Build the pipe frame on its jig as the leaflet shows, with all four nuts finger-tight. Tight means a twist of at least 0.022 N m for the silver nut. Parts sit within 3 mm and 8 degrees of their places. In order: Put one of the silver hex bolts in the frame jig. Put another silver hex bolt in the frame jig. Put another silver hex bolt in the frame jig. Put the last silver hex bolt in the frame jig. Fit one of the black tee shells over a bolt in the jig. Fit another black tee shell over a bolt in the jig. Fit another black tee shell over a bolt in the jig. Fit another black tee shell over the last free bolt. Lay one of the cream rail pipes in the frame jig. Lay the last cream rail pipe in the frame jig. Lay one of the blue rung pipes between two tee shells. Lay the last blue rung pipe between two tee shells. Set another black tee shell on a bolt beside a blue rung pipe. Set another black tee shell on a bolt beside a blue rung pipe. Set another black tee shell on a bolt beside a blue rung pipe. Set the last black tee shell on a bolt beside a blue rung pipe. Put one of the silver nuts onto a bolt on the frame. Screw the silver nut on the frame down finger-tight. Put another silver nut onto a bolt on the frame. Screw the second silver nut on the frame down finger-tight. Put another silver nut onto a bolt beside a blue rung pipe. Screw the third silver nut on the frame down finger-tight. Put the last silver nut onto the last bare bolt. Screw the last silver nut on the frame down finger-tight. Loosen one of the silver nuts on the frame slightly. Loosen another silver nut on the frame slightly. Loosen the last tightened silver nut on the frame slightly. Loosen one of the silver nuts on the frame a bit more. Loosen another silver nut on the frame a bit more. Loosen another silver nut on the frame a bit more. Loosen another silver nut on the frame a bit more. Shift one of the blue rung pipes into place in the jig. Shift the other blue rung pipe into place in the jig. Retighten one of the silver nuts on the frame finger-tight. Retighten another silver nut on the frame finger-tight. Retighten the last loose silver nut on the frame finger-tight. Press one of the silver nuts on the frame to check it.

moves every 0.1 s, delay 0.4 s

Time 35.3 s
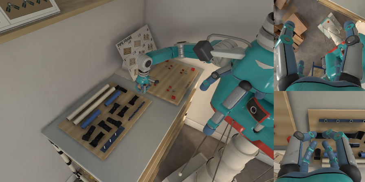C545 R503678424500600500402501478022t500482623i518500623m500518624r482500623e560631468 L545559294500600500445500584126t500573623i573500623m500427623r427500623e605539273

R467502440
R466502441
R466502442
R468503444
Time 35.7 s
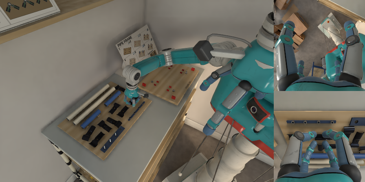C545 R489679398500600500402500479022t500482623i518500623m500518624r482500623e539635449 L545559294500600500445500584126t500573623i573500623m500427623r427500623e605539273

R476507456
R486514474
R495515490
R499507498
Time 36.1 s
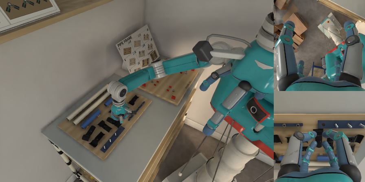C545 R475682372500600500402500479022t500482623i518500623m500518624r482500623e525636423 L545559294500600500445500584126t500573623i573500623m500427623r427500623e605539273

hold
hold
hold
R501498501
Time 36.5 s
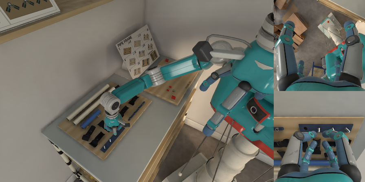C545 R471687365500600500402500479022t500482623i518500623m500518624r482500623e523637414 L545559294500600500445500584126t500573623i573500623m500427623r427500623e605539273

hold
R502498501
hold
hold
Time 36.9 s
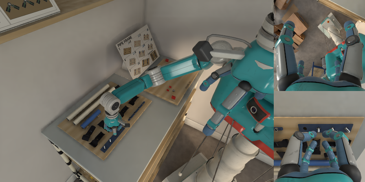C545 R471687365500600500402500479022t500482623i518500623m500518624r482500623e524637415 L545559294500600500445500584126t500573623i573500623m500427623r427500623e605539273

R501498501
hold
R501500501
R500511502
R500523502501499500500
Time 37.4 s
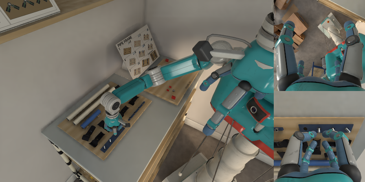C545 R471687365500600500402500479022t500482623i518500623m500518624r482500623e524637415 L545559294500600500445500584126t500573623i573500623m500427623r427500623e605539273

R501524502
R501518501
R501509500
hold
hold
